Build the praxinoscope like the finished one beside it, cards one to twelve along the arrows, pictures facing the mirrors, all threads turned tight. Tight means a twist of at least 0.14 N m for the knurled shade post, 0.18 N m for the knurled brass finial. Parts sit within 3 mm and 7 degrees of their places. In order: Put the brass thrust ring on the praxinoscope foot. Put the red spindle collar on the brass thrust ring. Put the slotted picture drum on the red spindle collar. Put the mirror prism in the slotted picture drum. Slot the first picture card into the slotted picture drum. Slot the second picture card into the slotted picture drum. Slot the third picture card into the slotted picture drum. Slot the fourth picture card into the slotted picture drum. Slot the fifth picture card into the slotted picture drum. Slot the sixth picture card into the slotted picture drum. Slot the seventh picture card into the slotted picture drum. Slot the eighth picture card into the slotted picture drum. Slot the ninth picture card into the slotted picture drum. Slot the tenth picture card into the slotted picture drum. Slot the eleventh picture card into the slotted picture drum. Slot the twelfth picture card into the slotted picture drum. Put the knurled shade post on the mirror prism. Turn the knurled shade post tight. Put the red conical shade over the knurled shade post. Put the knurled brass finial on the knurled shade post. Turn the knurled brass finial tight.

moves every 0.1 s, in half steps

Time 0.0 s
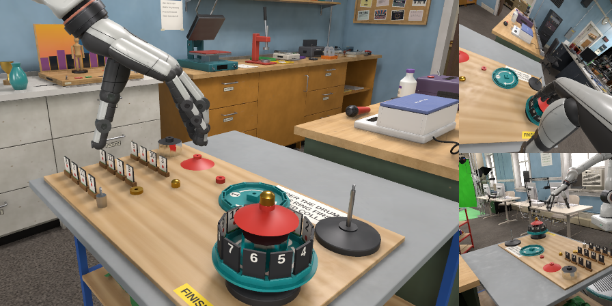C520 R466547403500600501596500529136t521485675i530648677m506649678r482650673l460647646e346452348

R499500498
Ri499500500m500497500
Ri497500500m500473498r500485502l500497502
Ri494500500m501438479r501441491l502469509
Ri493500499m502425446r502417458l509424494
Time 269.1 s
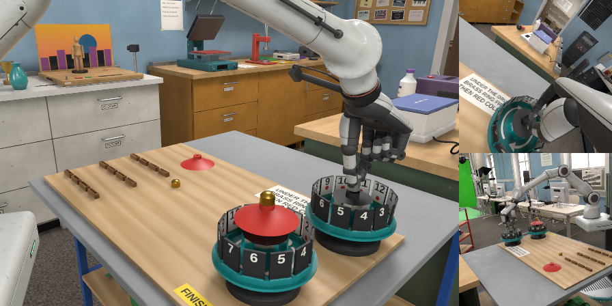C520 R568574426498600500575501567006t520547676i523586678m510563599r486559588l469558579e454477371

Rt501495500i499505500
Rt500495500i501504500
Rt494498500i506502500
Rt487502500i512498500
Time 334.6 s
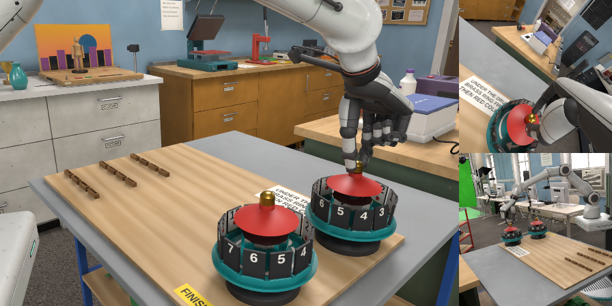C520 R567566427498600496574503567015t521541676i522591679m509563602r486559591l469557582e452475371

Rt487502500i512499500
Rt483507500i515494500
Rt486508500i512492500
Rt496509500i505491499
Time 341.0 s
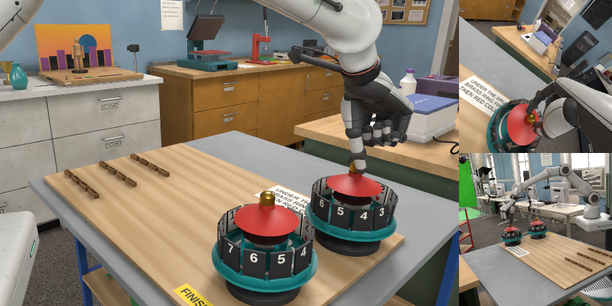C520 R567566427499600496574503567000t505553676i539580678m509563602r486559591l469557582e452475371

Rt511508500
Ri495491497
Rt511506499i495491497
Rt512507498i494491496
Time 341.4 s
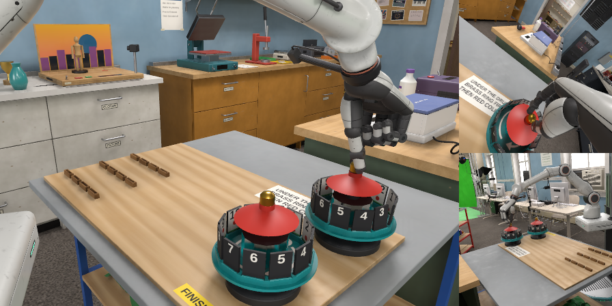C520 R567566427499600496574504567000t508551677i536582679m509563602r486559591l469557582e452475371

Rt513507497i493491495
Rt513508497i493490496
Rt513510497i493489496
Rt512511496i494488496
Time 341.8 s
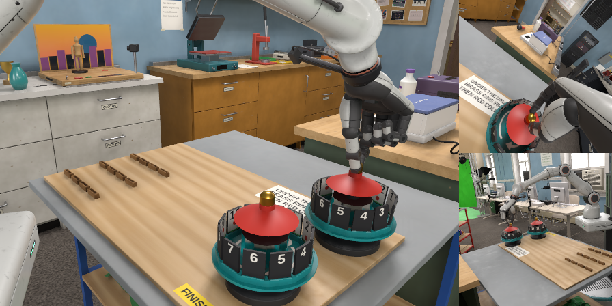C520 R567566427498600496574504567007t516547677i527586679m509563602r486559591l469557582e452475371

Rt511512496i496487496
Rt504498500i496500500
Rt502496500i498503500
Rt501494500i500504500
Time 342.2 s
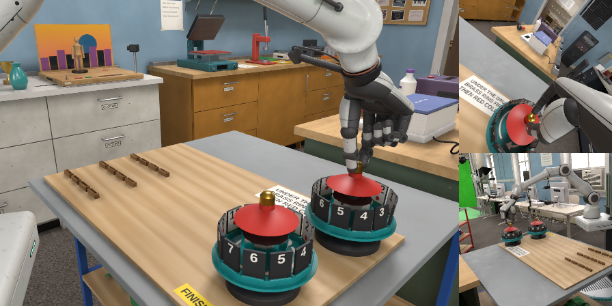C520 R567566427499600496574503567012t521543676i522589679m509563602r486559591l469557582e452475371

Rt498496500i502503500
Rt491499500i508501500
Rt485504500i514497500
Rt484508500i515493500
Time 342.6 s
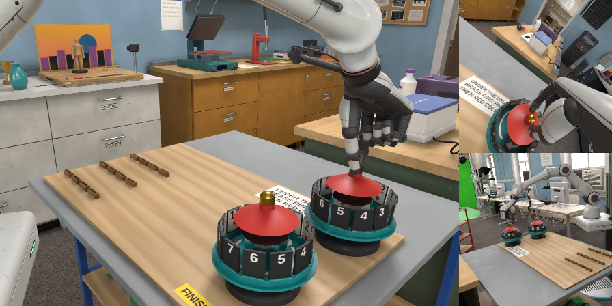C520 R567566427499600496574503567012t509542677i534589679m509563602r486559591l469557582e452475371

Rt490509499i510492499
Rt499510499i501490498
Rt508512499i495488497
Rt510513499i493487497
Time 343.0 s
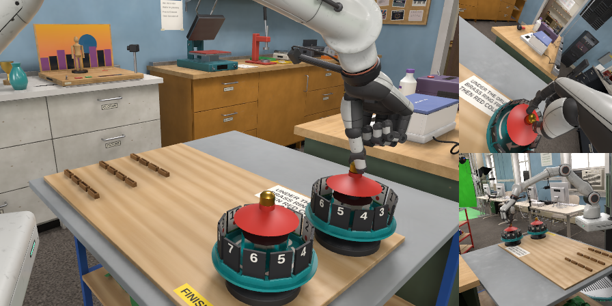C520 R567566427499600496574503567000t506553676i538580678m509563602r486559591l469557582e452475371

Rt511507500i495490498
Rt511506499i495491497
Rt512506499i494491496
Rt512507497i493491495
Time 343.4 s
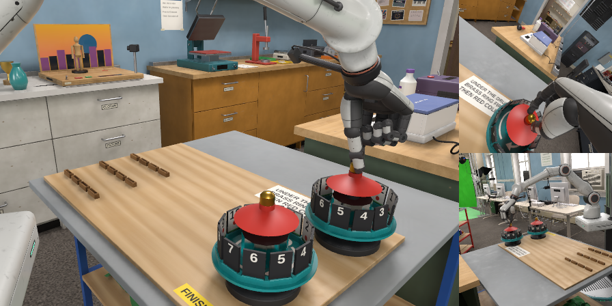C520 R567566427499600497574503567002t509550677i534583679m509563602r486559591l469557582e452475371

Rt512508497i493490495
Rt513509496i494489495
Rt512511497i494488496
Rt511512496i495487496
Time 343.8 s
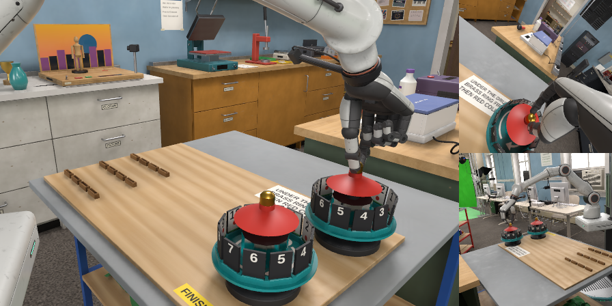C520 R567566427498600496574504567007t518546676i525587679m509563602r486559591l469557582e452475371

Rt509513496
Rt503497500i498501500
Rt500494500i499504500
Ri500504500
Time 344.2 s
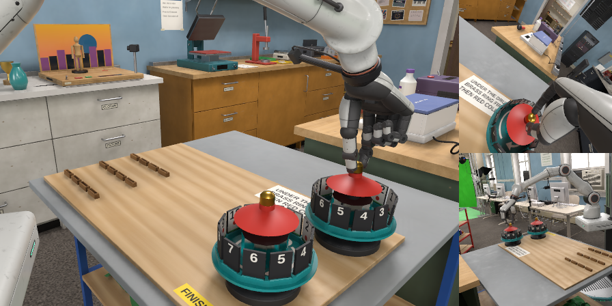C520 R567566427498600496574504567013t522542676i522590679m509563602r486559591l469557582e452475371

R497498499t494497500i505502500
Rt487502500i512498500
Rt484507500i516494500
Rt486509500i513492500
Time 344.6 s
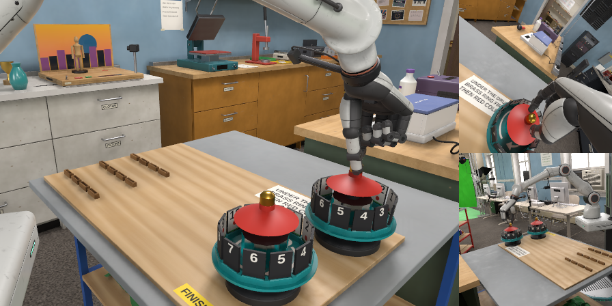C520 R567566427499600496574503567009t506545677i537587679m509563602r486559591l469557582e452475371

Rt496509500i505491499
Rt505511499i497489497
Rt510513498i493487496
Rt511507499i494490497
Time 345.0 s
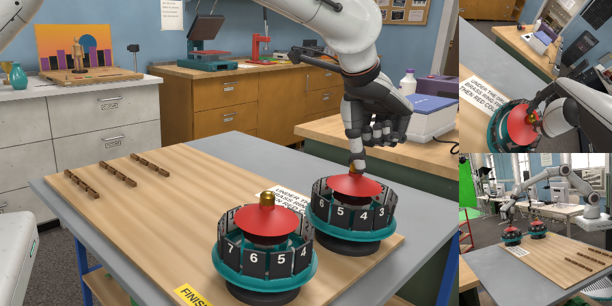C520 R567566427498600496574504567000t506553676i538580678m509563602r486559591l469557582e452475371

Ri495491497
Rt511506499i494491497
Rt511507498i493491496
Rt513508497i493491495
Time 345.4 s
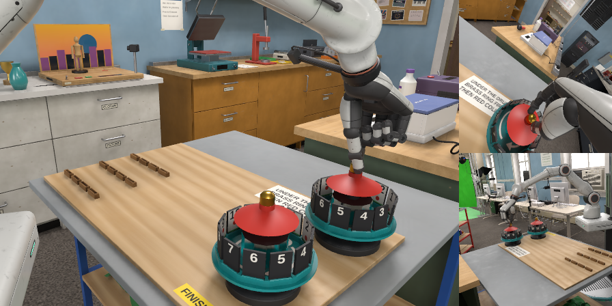C520 R567566427499600496574504567002t510549676i533583679m509563602r486559591l469557582e452475371

Rt513509497i493490496
Rt513510497i494489496
Rt512512496i495488496
Rt510513496i496487496
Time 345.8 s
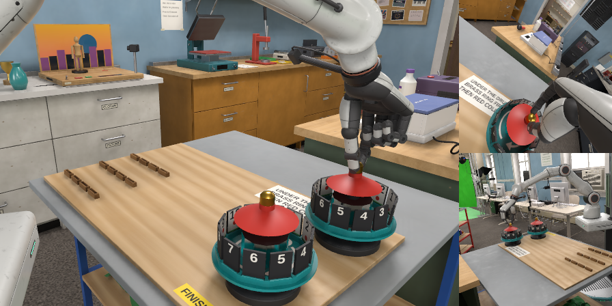C520 R567566427499600496574503567008t519546677i524587679m509563602r486559591l469557582e452475371

Rt504499500i496500500
Rt502496500i499503500
Rt501494500i500504500
Rt497496499i503503499
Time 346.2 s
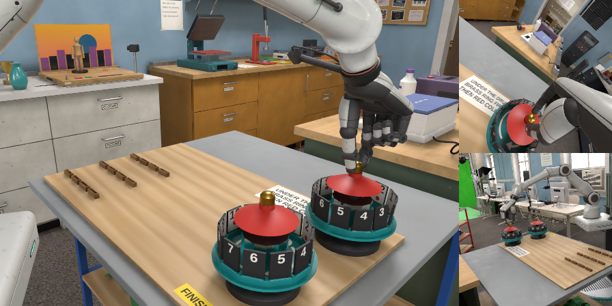C520 R567566427499600496574503567014t522541677i522590679m509563602r486559591l469557582e452475371

Rt490500500i510500500
Rt484505500i515496500
Rt485509500i515492500
Rt492509499i508492499
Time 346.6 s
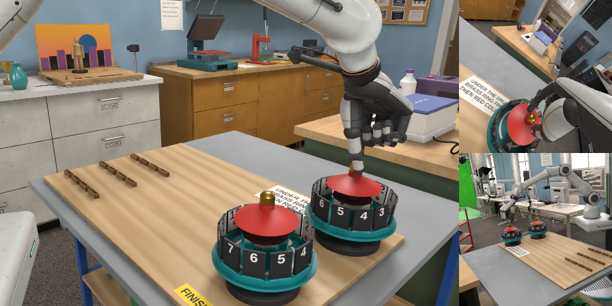C520 R567566427499600496574503567006t504547676i540585679m509563602r486559591l469557582e452475371

Rt501510499i499490498
Rt508512499i494487497
Rt510512499i493487497
Rt511507500i495491497
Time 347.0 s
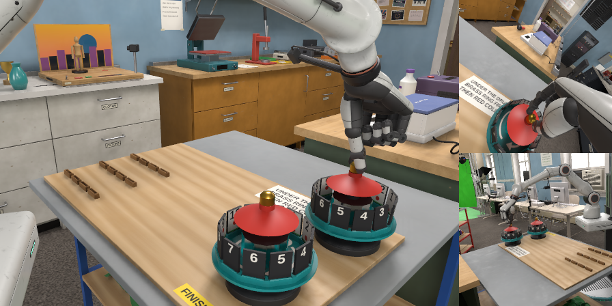C520 R567566427499600497574503567000t506553676i537580679m509563602r486559591l469557582e452475371

Rt511506499i495491496
Rt512506498i494491496
Rt512507498i493491496
Rt513508497i493490496
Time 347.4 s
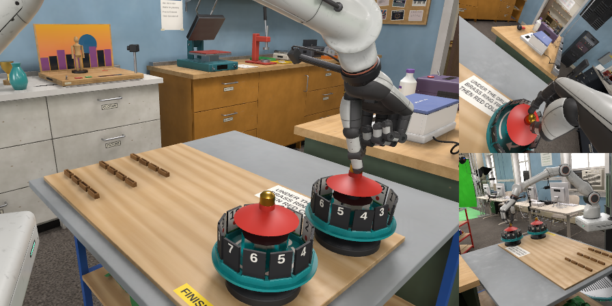C520 R567566427499600496574503567004t512549677i532584679m509563602r486559591l469557582e452475371

Rt512510496i493489495
Rt512511496i494488495
Rt511512496i496487495
Ri498487496
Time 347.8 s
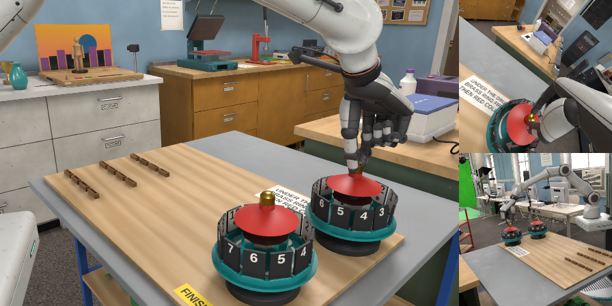C520 R567566427498600496574504567007t521546676i523587679m509563602r486559591l469557582e452475371

Rt502497500i498502500
Rt501494500i499505500
Rt499494500i501504500
Rt493497500i507501500
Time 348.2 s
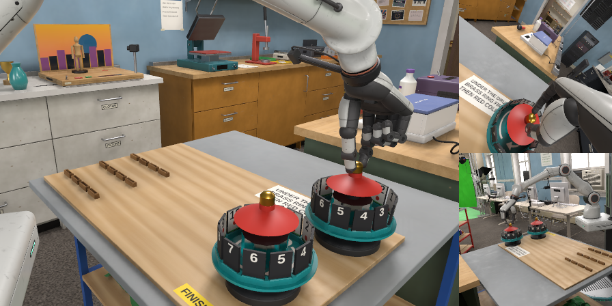C520 R567566427498600496574504567015t521540676i523591679m509563602r486559591l469557582e452475371

R499498498t486503500i513497500
Rt483508500i515493500
Rt488509500i511492500
Rt497510500i503491499
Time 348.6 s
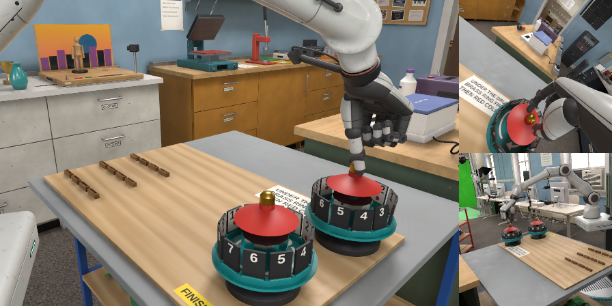C520 R567566427498600496574503567004t503548676i540583679m509563602r486559591l469557582e452475371

Rt506512499i496488497
Rt510513498i493487496
Rt511507499i494490497
Rt511506499i495491497
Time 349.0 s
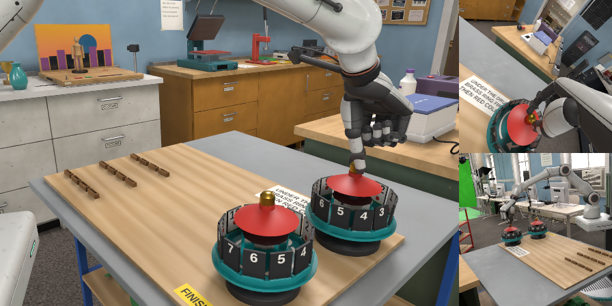C520 R567566427499600496574503567000t507553676i537581679m509563602r486559591l469557582e452475371

Rt512506499i495491497
Rt512507498i494491496
Rt513508497i493490495
Rt513509496i492490495
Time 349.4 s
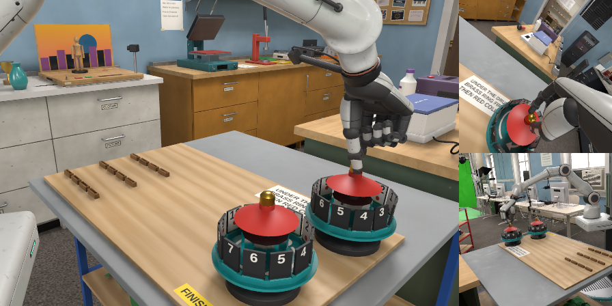C520 R567566427499600496574504567004t512548676i531585679m509563602r486559591l469557582e452475371

Rt513510496i493489495
Rt512512496i495488496
Ri497487496
Rt503498500i497501500
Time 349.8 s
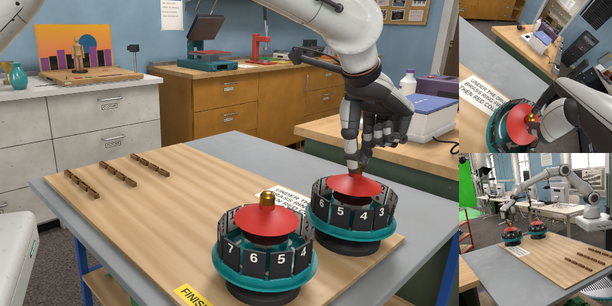C520 R567566427499600496574503567008t521546676i522587679m509563602r486559591l469557582e452475371

Rt502495500i499504500
Rt501494500i500504500
Rt496496500i504503500
Rt488501500i511499500
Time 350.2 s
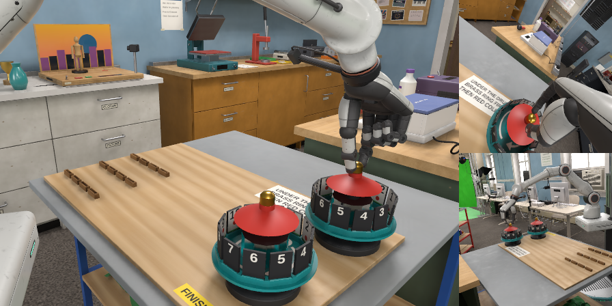C520 R567566427499600496574503567016t519540676i525591679m509563602r486559591l469557582e452475371

Rt483506500i515495500
Rt485509500i514492500
Rt494509500i507491500
Rt503511499i498489498
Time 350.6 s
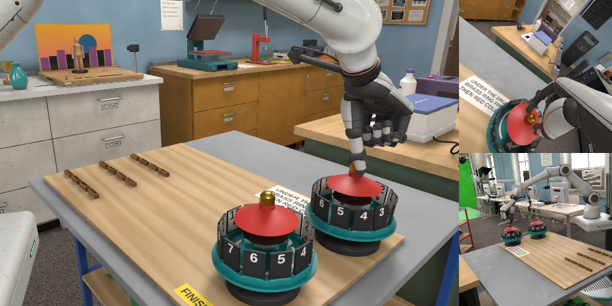C520 R567566427499600496574503567001t503550676i540582679m509563602r486559591l469557582e452475371

Rt509513498i493487496
Rt512508500
Rt511506500i495491497
Rt511506499i495491497
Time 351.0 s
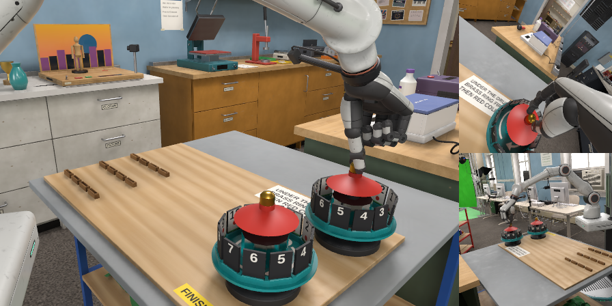C520 R567566427499600496574503567000t508552677i537581679m509563602r486559591l469557582e452475371

Rt511507498i494491496
Rt512508497i493490496
Rt513509497i493490496
Rt513510496i493489495
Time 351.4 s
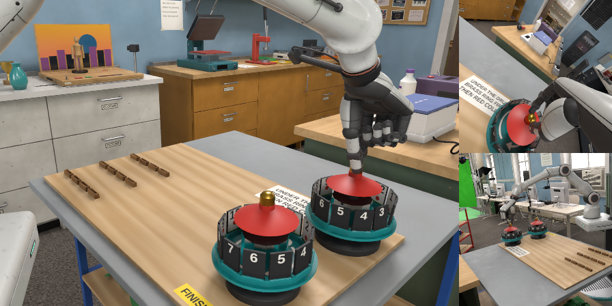C520 R567566427499600496574504567005t514547677i530585679m509563602r486559591l469557582e452475371

Rt512511496i494488495
Rt510512496i495487496
Rt504498500i496500500
Rt502496500i499502500
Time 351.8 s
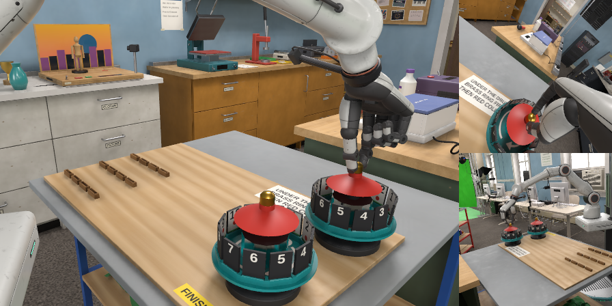C520 R567566427498600496574504567010t522544676i522588679m509563602r486559591l469557582e452475371

Rt500494500i500504500
Rt498496500i502503500
Rt491499500i508501500
Rt485504500i514497500
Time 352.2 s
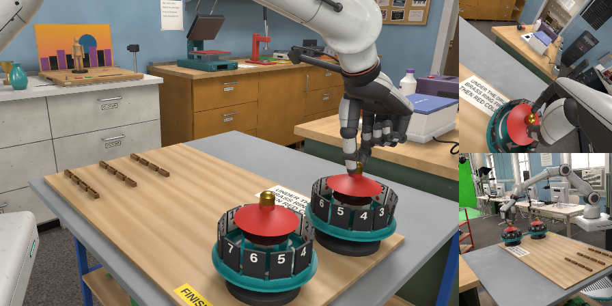C520 R567566427499600496574503567015t516540676i528590679m509563602r486559591l469557582e452475371

Rt483508500i515493500
Rt490509499i510492499
Rt499511499i501490498
Rt508512499i495488497
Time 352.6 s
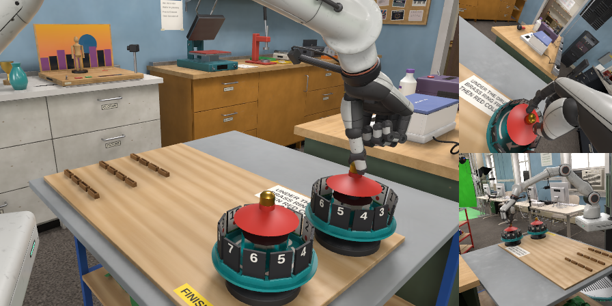C520 R567566427499600496574503567000t504552676i539581678m509563602r486559591l469557582e452475371

Rt510513499i493487497
Rt511506500i495491498
Rt511506499i495491497
Rt512506499i495491496
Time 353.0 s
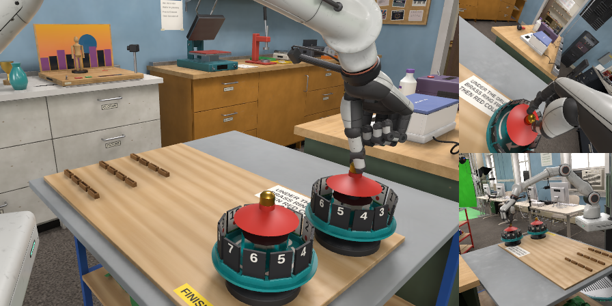C520 R567566427499600496574503567000t508552676i536581679m509563602r486559591l469557582e452475371

Rt512507498i493491496
Rt513507497i493490495
Rt514508496i493489495
Rt513510496i494488495
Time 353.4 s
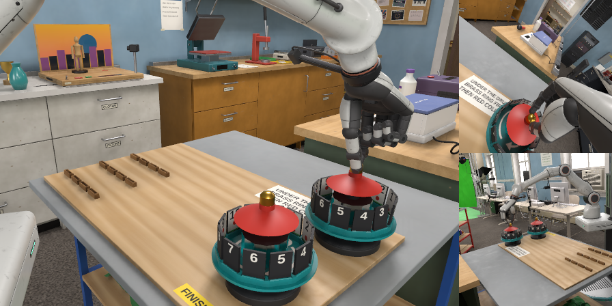C520 R567566427499600496574504567006t515547676i528586679m509563602r486559591l469557582e452475371

Rt512512497i495487496
Ri497487496
Rt503497500i497501500
Rt501494500i499504500
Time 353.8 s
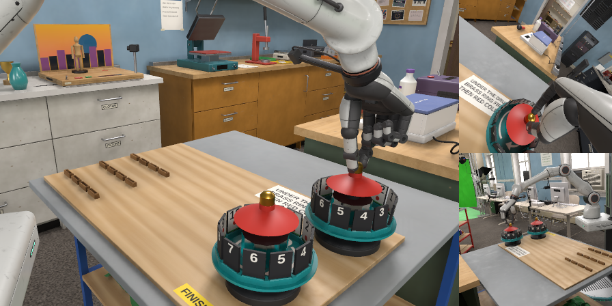C520 R567566427499600496574503567010t521545676i522588679m509563602r486559591l469557582e452475371

Rt500494500
Rt495497500i506502500
R499498498t487502500i512498500
Rt483507500i516494500
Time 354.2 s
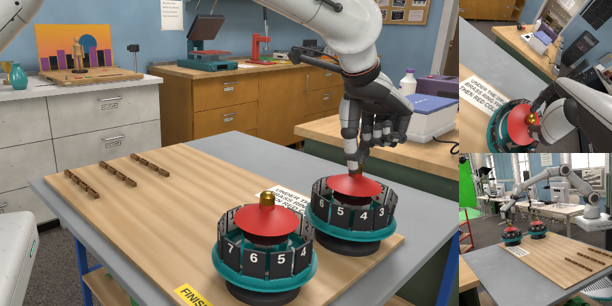C520 R567566427498600496574504567013t512542677i532589679m509563602r486559591l469557582e452475371

Rt486509500i513492500
Rt496509500i505492499
Rt505511499i497489497
Rt510513498i493487496
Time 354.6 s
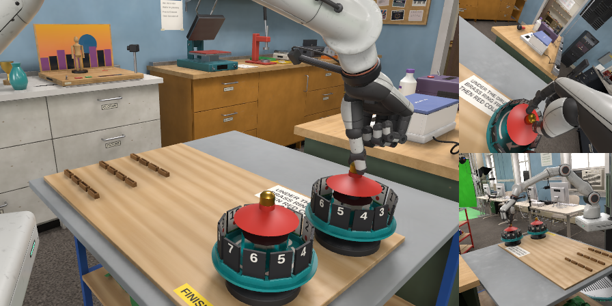C520 R567566427498600496574503567000t506553676i539580678m509563602r486559591l469557582e452475371

Rt511507499i494490497
Ri494491497
Rt511506499i494491497
Rt511507498i493491496
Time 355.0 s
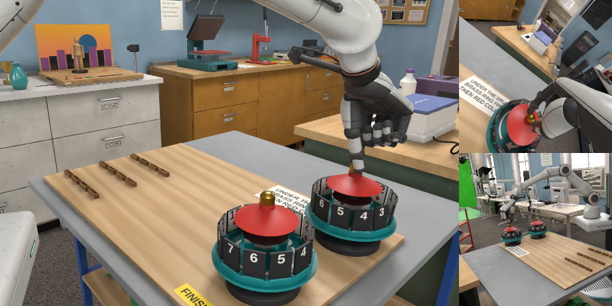C520 R567566427499600496574503567001t509550677i535582679m509563602r486559591l469557582e452475371

Rt512508497i493491496
Rt512509496i493490495
Rt512511496i494489495
Rt511512496i495488496
